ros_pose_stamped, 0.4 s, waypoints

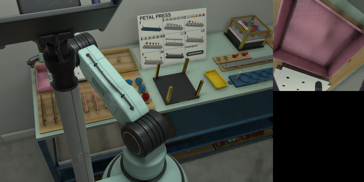R 616 260 63, 0 0 -100, 100 -4 0, 142, tips 0 -99 135, 86 49 136, -85 49 136. Base. Camera -405 216 1030, 60 -27 -75, -33 -94 7
pose: {position: {x: 0.6163, y: 0.2601, z: 0.0631}, orientation: {x: 0.722, y: 0.692, z: 0.002, w: 0.000}}
gripper: {position: 0.1421}
thumb: {thumb_x: 0.0000, thumb_y: -0.0985, thumb_z: 0.1353}
index: {index_x: 0.0862, index_y: 0.0492, index_z: 0.1358}
middle: {middle_x: -0.0853, middle_y: 0.0494, middle_z: 0.1358}
base: {forward: 0.0000, left: 0.0000, turn_left: 0.000}

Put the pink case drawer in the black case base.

pose: {position: {x: 0.6157, y: 0.2609, z: 0.0579}, orientation: {x: 0.722, y: 0.692, z: 0.002, w: 0.000}}
thumb: {thumb_x: 0.0000, thumb_y: -0.0987, thumb_z: 0.1357}
index: {index_x: 0.0862, index_y: 0.0491, index_z: 0.1359}
middle: {middle_x: -0.0854, middle_y: 0.0491, middle_z: 0.1358}
base: {forward: 0.0000, left: 0.0001, turn_left: 0.000}
